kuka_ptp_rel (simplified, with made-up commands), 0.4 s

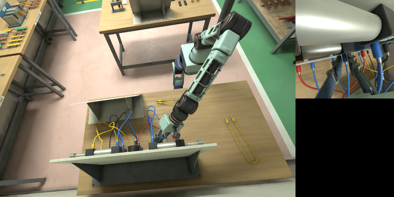R joints -1 37 -37 93 -4 18 -28, 608 -388 202, 37 -58 -73, 0 -78 62, 19. Torso joints 368. Base. Camera 739 -357 967, -46 -6 -89, 9 99 -11

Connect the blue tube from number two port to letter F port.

PTP_REL {A1 -0.26, A2 -0.31, A3 -0.21, A4 0.44, A5 -0.12, A6 -0.10, A7 0.05}
GRIP(27.9)
